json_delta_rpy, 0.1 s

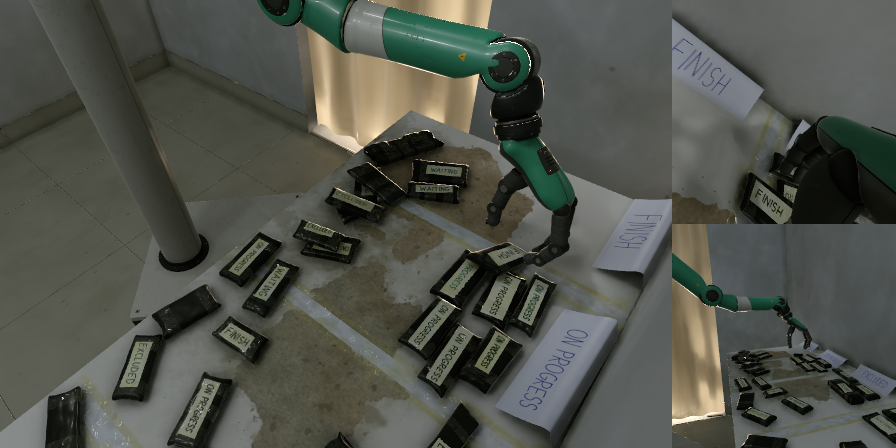R 650 -486 72, -24 -3 -97, 56 -82 -11, 66, tips 22 15 154, 30 101 155, 6 101 155. Camera 363 -977 654, 0 69 -73, 100 -6 -6

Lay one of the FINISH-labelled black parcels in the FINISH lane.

{"arm": {"position": {"x": 2.0, "y": 0.9, "z": -12.9}, "rotation": {"roll": -0.5, "pitch": -0.3, "yaw": -0.3}}}
